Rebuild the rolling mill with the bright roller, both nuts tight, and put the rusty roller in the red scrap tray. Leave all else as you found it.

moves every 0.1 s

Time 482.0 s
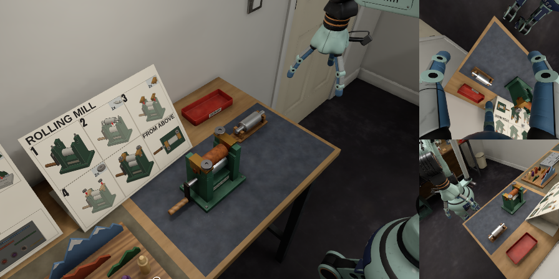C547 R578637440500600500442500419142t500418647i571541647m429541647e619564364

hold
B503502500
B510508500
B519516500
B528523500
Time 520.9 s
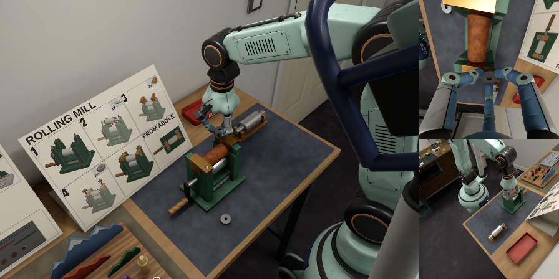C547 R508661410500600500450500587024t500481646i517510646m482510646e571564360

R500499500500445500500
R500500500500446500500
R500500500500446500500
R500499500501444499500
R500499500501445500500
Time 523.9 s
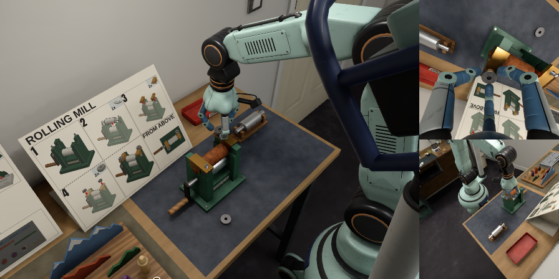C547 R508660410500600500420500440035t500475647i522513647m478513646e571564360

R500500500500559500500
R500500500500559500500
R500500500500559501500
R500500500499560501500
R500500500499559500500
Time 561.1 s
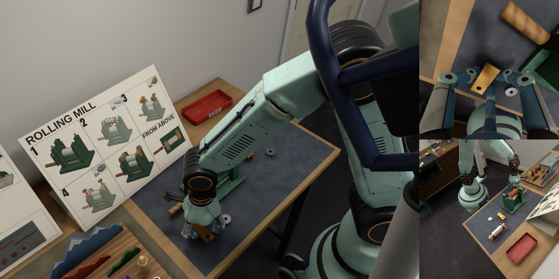C547 R496698354500600500571500571026t500475647i512513644m485513644e554570354

Rt500501500i500500501m500500501
Rt500498500i502501500m498501500
Rt500496500i503502500m496502500
Rt500490499i513505500m489504500
Rt500489500i518506501m484505502
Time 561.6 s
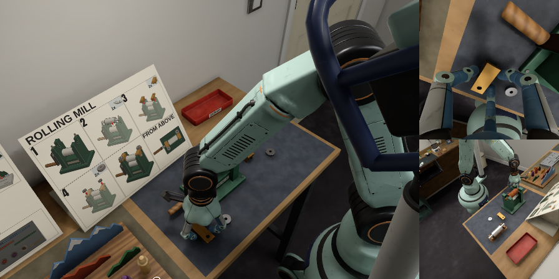C547 R496698354500600500571500571041t500468647i520517645m479516644e554569354

Rt500494500i515503501m488503502
Ri508501501
Ri502499501m498500501
Ri501499501
R500492500
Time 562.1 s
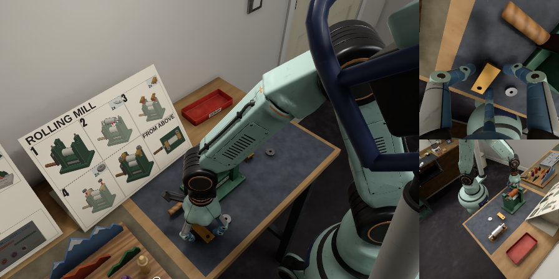C547 R496698354500600500571500571056t500464647i531518647m469519646e554569354

R500478500
R501462500500498500500
R501450500500494500500
R500442500500483500500
R500439500500468499500
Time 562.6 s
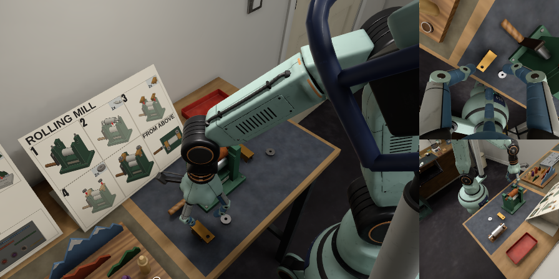C547 R496673354499600500556500583056t500464647i531518647m469518646e569564353

R501442509500459499500
R502449525500457500500
R504462541501456500500
R505482554501456499500
R504495559501458499500
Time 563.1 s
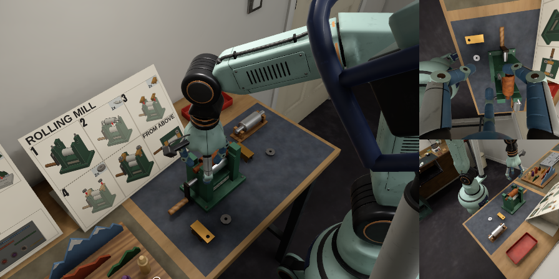C547 R498653370499600500486500599056t500464647i531518647m469518646e579562352

R503499556501462499500
R504500549501467499500
R504501542501471500500
R502502532501479500500
R501504523502487500500
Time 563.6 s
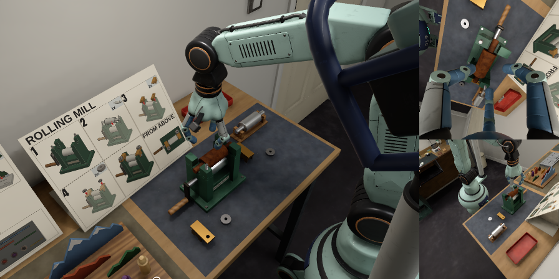C547 R499653395500600499432501573056t500464647i531518647m469518646e573563356

R501505514501493500500
hold
hold
hold
Rt500491500i497498501m503498501
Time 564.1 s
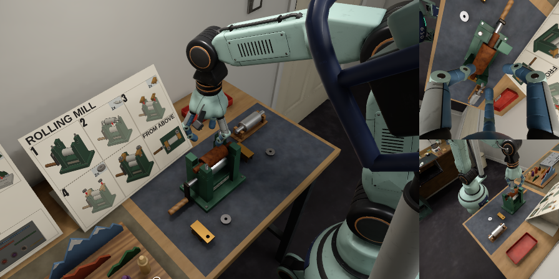C547 R500654398500600500429500571056t500464647i531518647m469518647e572564357

hold
Rt500491500
Rt500491500i496498501m503498501
Rt500492500i496498501m503498501
Ri496498500m504497500
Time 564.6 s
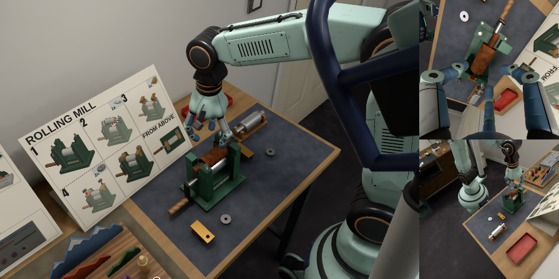C547 R500654398500600500429500571059t500450647i527515648m473516648e572564357

Ri495497500m505497500
Ri494497499m505497500
Ri494497499m505497499
Ri494497499m505497499
Rm505497499
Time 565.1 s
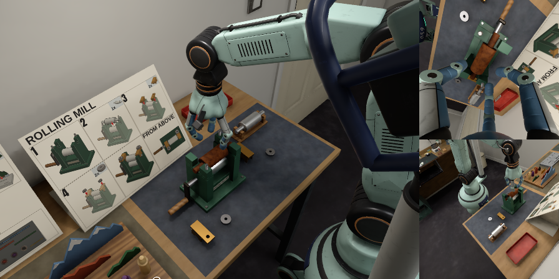C547 R500654398500600500429500571050t500448647i520511648m480512647e572564357

Ri497498499
R500502500
R500514500
R500526500
R500531500
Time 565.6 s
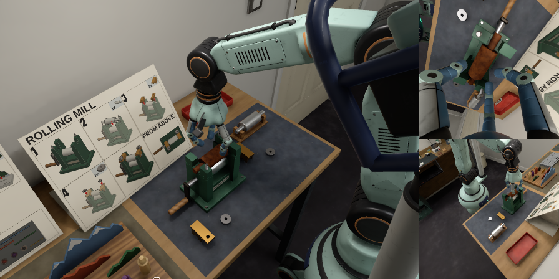C547 R500661398500600500429500571045t500448647i517510647m483510647e570564358

R500530500
R500526500
R500519500
R501510500
hold
